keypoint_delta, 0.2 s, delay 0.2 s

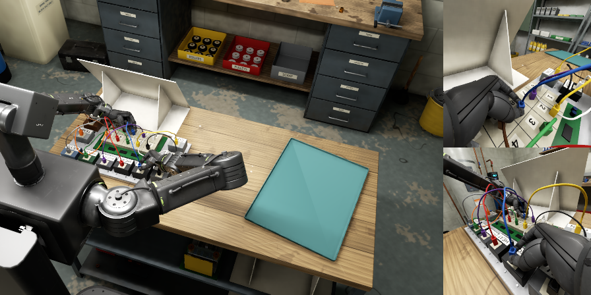R -246 1136 922, -72 68 -9, -14 -1 99, 1, tips 13 30 104, 13 49 106, 6 38 53, -9 36 47, -18 35 43. L -312 1162 1125, 49 68 -55, -71 -5 -70, 0, tips 10 -32 104, 14 -50 105, 6 -38 53, -9 -36 47, -18 -35 43. Base. Camera 1214, 3 74 67, 100 -5 0

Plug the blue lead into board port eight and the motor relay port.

R500507499498499505500499496t501512496i502488496m500500500r500500500l500500500 L499499500500499500501499500t506478490i504523489m500500500r500500500l500500500 B500500500
